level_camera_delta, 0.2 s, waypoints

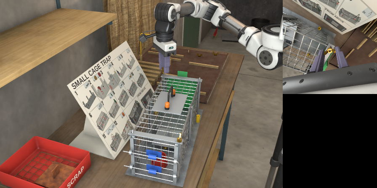R 79 538 1111, 0 100 0, -38 0 93, 31. Base. Camera 732, -1 51 86, 100 2 0

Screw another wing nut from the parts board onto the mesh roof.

R499503500501500501470 B500499500
